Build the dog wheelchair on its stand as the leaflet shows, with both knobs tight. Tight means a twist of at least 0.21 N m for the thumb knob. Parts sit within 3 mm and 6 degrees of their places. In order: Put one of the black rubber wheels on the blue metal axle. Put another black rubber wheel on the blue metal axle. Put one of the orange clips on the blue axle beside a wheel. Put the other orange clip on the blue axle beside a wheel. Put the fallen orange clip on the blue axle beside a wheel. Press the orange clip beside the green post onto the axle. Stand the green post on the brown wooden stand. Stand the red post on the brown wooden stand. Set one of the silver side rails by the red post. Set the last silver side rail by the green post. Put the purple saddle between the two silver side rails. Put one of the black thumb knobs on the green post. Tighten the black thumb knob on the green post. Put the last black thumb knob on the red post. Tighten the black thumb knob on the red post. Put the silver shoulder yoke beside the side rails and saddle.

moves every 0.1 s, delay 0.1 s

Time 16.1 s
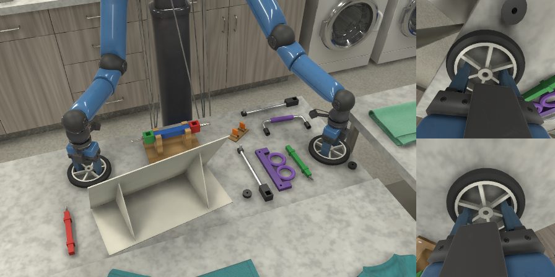C542 R401765493500600500402500519061e417706571 L617766520500600500434500425061e570682580

hold
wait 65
R500498500 L500497501
R500495500 L499492501
R500491500 L499486501
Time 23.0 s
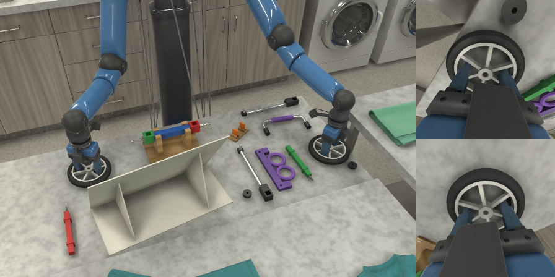C542 R401765493500600500402500518061e417706571 L617765520500600500434500425061e570683580

R500488501 L498482502
R500485501 L497477502500499500500
R500482500 L493474501499498501500
R500480500 L488476500499497503500
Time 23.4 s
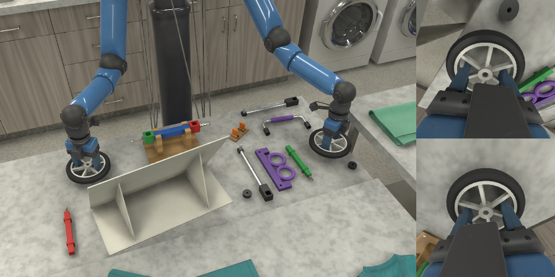C542 R401760493500600500402500518061e417706571 L616756520500600500435500424061e567686583

R500479500 L483481499498495505500
R500478500 L477486496497493507500
R499477500 L471491495497491508500
R500479500 L467494495496490510500
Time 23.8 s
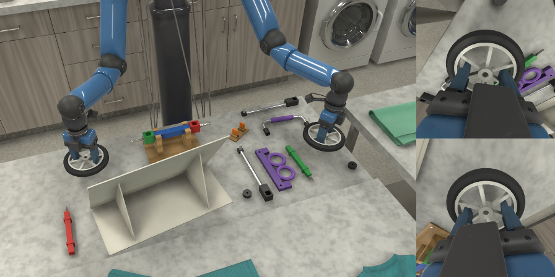C542 R401750493500600500402500518061e417705570 L607749519492600496442492419061e564690586

R500481500 L465496496496489511500
R500484501 L464495497496488512500
R499487501 L464494497497488512500
R499491501 L464494498498489512500
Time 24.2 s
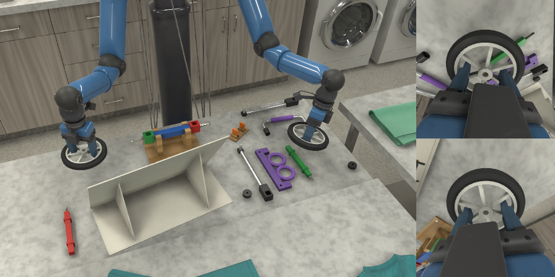C542 R401742493500600500402500518061e417705569 L591747518477597488460479411061e559695590

R499494500 L465494498498489513500
R500496500 L465494499499489513500
R500498501 L465494501500489513500
L465494502500489514500
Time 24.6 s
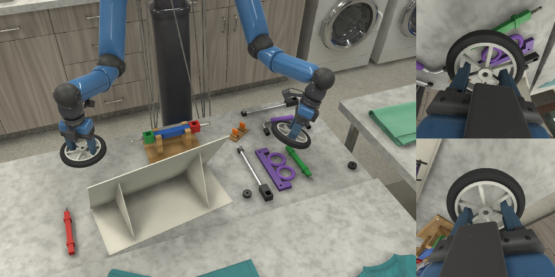C542 R401740493500600500402500518061e417704568 L575744517462591481481472406061e555699594

L465494502500490514500
L466494503501491514500
L467493503502491514500
L468493503503491514500
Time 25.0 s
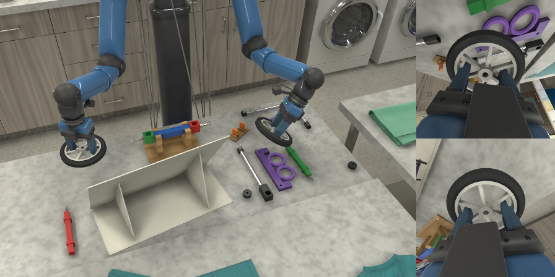C542 R401740493500600500402500518061e417704568 L560741518447581475502471404061e550703600

L469494505503491514500
L470495507503492514500
L471495507504493514500
L471495508504493515500
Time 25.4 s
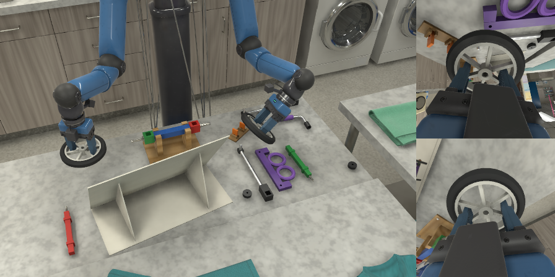C542 R401740493500600500402500518061e417704568 L546739520435570471520479404061e545706605

L471495508505493515500
L473495509505493515500
R500499500 L474495511505494515500
L475496512506495515500
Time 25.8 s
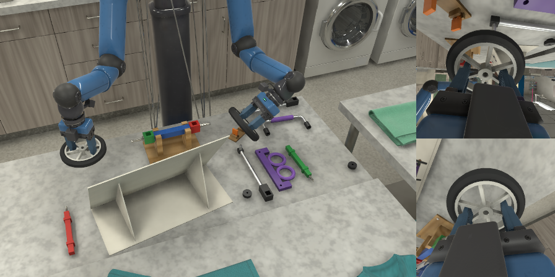C542 R401740493500600500402500518061e417704568 L533737524424556468534493406061e540709612

L475496512507495515500
L476496513507496514500
L477496513507496514500
L479495513507497515500
